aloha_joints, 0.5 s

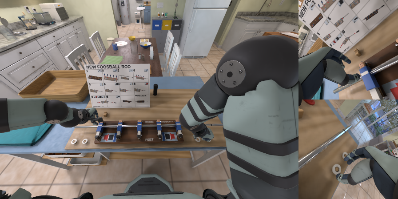R joints 144 -9 13 138 37 -14 99, 342 -281 879, -1 0 -100, 0 -100 0, 37, tips 13 14 104, 19 64 106, 5 64 105, -8 34 55. L joints 156 44 18 137 46 18 -6, 432 284 930, 0 -1 -100, -97 -22 0, 22, tips 13 -15 104, 13 -63 105, 5 -36 62, -9 -34 55. Torso joints 680. Base. Camera 133 -1 1413, 68 -2 -74, -2 -100 0
[2.724, 0.764, 0.320, 2.387, 0.799, 0.319, -0.101, 0.27, 0.013, -0.015, 0.104, 0.013, -0.063, 0.105, 0.005, -0.036, 0.062, -0.009, -0.034, 0.055, 2.516, -0.149, 0.230, 2.401, 0.654, -0.248, 1.723, 0.46, 0.013, 0.014, 0.104, 0.019, 0.064, 0.106, 0.005, 0.064, 0.105, -0.008, 0.034, 0.055, 0.680, 0.000, 0.000, 0.000]

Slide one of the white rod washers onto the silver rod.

[2.824, 1.043, 0.235, 2.219, 0.617, 0.032, -0.964, 0.27, 0.013, -0.015, 0.104, 0.012, -0.062, 0.105, 0.005, -0.037, 0.062, -0.009, -0.034, 0.055, 2.520, -0.148, 0.229, 2.402, 0.652, -0.248, 1.718, 0.46, 0.013, 0.014, 0.104, 0.019, 0.064, 0.106, 0.005, 0.064, 0.105, -0.008, 0.034, 0.055, 0.679, 0.000, 0.000, 0.000]
